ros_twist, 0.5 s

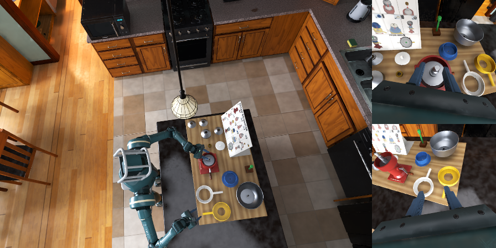R 422 -345 1218, 64 30 -70, 42 -91 -1, 49. L 572 74 1188, 67 -24 -70, -34 -94 0, 44. Base. Camera 446 -385 2900, 0 41 -91, 99 -15 -7

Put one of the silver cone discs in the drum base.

right_twist: {linear: {x: 0.000, y: 0.000, z: 0.000}, angular: {x: 0.00, y: 0.00, z: 0.00}}
right_gripper: {position: 0.049}
left_twist: {linear: {x: -0.056, y: 0.212, z: -0.063}, angular: {x: 0.00, y: -0.03, z: 0.27}}
left_gripper: {position: 0.048}
cmd_vel: {linear: {x: 0.000, y: 0.000}, angular: {z: 0.000}}
